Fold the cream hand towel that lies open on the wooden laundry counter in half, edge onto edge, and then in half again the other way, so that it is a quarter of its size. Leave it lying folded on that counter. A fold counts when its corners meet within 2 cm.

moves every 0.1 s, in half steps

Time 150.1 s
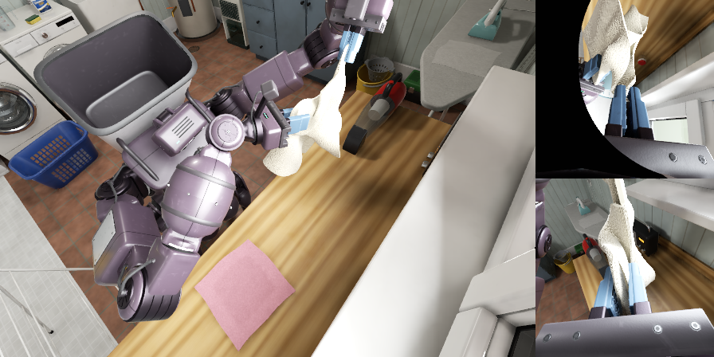C556 R508604358590521537538499408012e425632275 L528579372470584454584500446004e528613441

hold
hold
hold
hold
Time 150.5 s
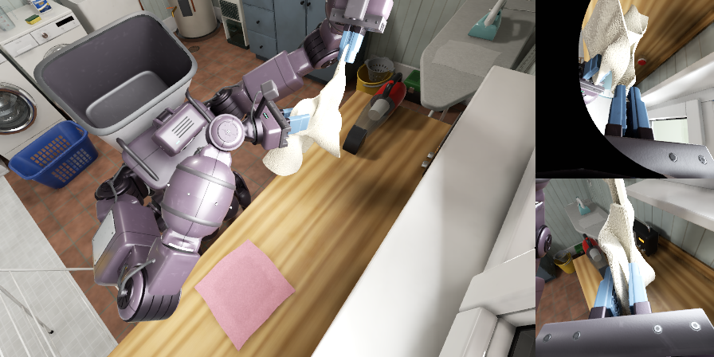C556 R508604358590521537538499408012e425632275 L528579372470584454584500446004e528613441

hold
hold
R509504502499504507511
R515496507499504507540
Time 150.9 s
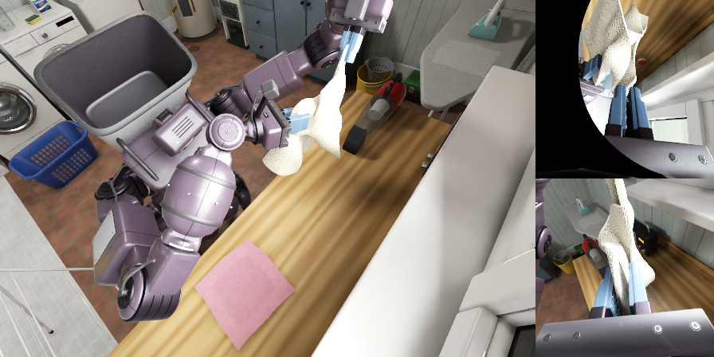C556 R509603358590521537538499407012e426632276 L527579372470584454584500446003e528613441

R511498506499502507540
R503504500499502507540
R500504497499502504540
R500498500500502503537
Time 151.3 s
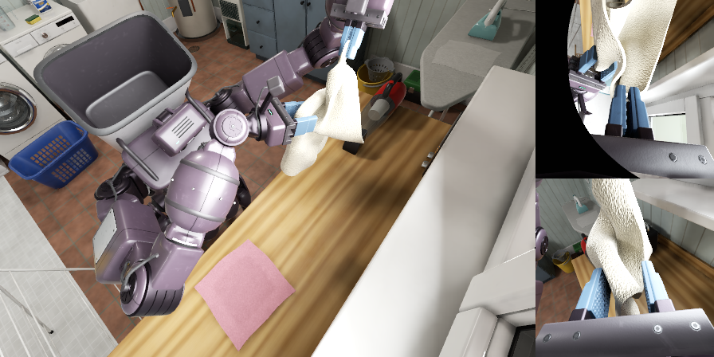C556 R511603359590524536537500407048e427631277 L528577373470582452584499447003e528612441

R500498500
hold
hold
R497498498
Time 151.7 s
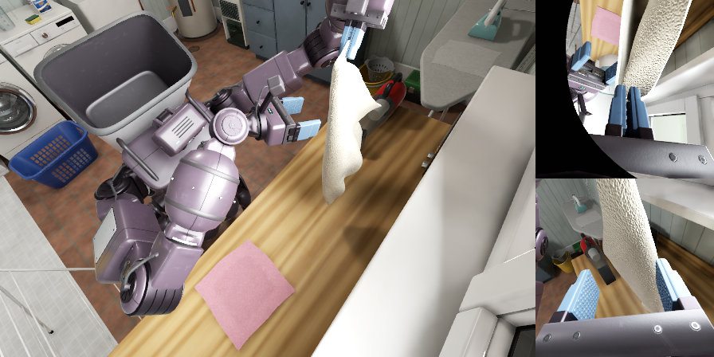C556 R511603359590524535536500407070e427630277 L528577373470582452584499446003e528612441

R482494494
R463490486
R445486477
R432488470e442490464
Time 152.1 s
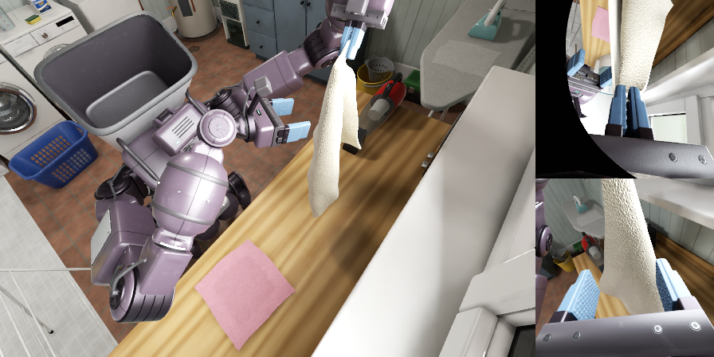C556 R503601356590524535536500407070e422630274 L528577373470582452584499446003e528612441

R427500458
R428512449
R441518451
R454516461
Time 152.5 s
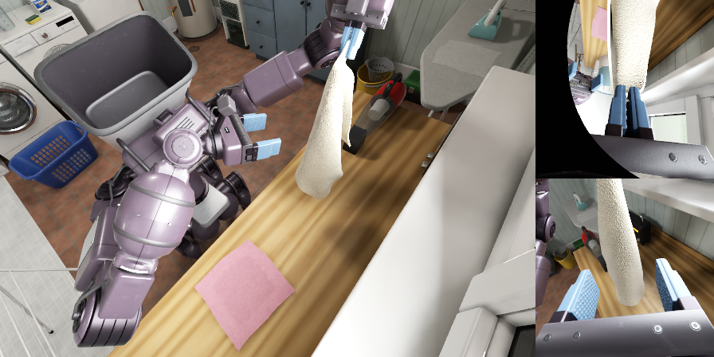C556 R490602347590524535536500407070e406632264 L528577373470582452584500446003e528612441

R468512472
R478508480
R490506490
hold
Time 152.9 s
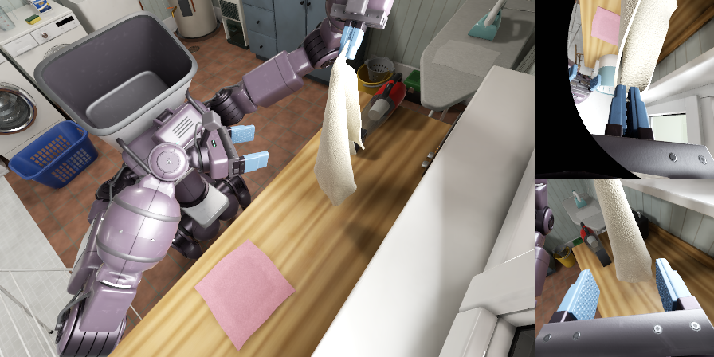C556 R483604341590524535536500407070e399634261 L528577373470582452584499446003e528612441

R500500500
hold
hold
hold
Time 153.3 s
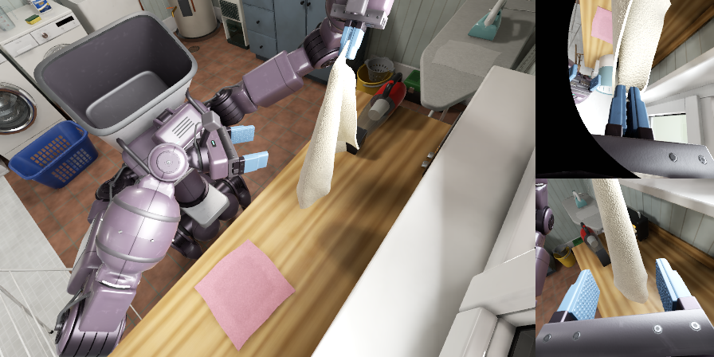C556 R483604341590524535536500407070e399634261 L528577373470582452584499446003e528612441

hold
hold
hold
hold
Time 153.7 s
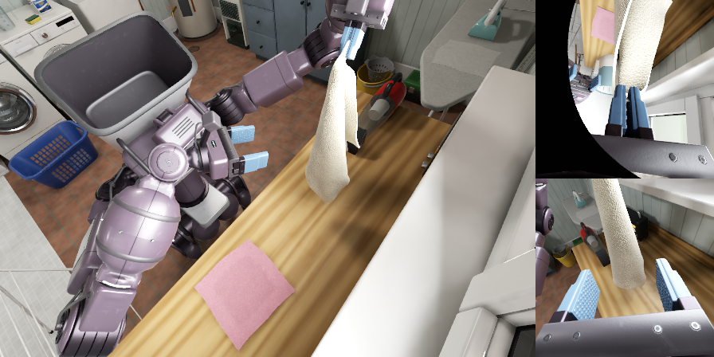C556 R483604341590524535536500407070e399634261 L528577373470582452584500446003e528612441

hold
hold
hold
hold
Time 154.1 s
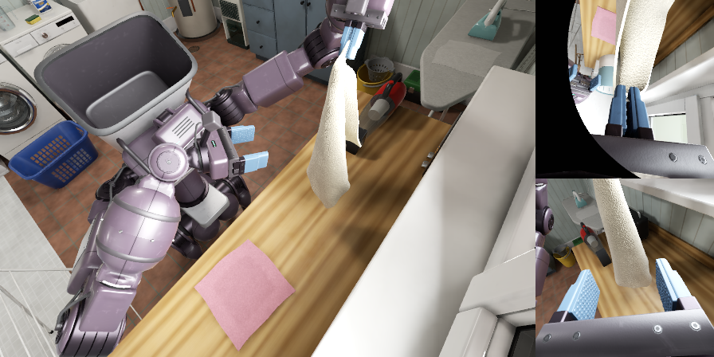C556 R483604341590524535536500407070e399634261 L528577373470582452584499446003e528612441

hold
hold
hold
hold
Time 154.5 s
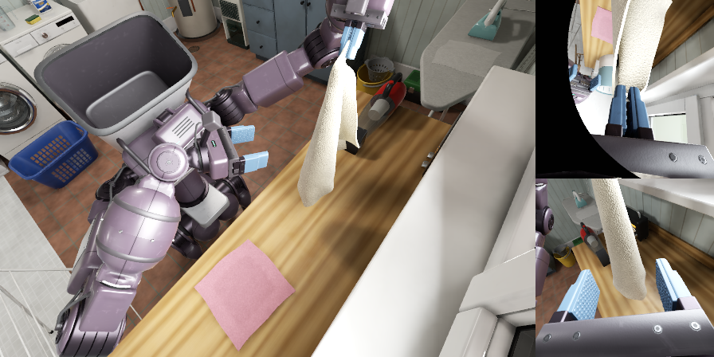C556 R483604341590524535536500407070e399634261 L528577373470582452584499446003e528612441

hold
hold
hold
hold
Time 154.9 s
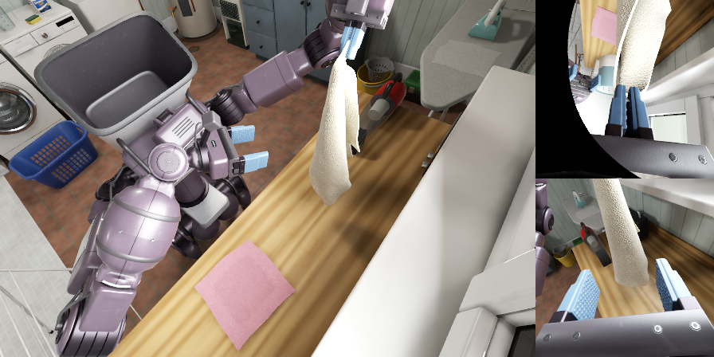C556 R483604341590524535536500407070e399634261 L528577373470582452584499446003e528612441

hold
hold
hold
hold
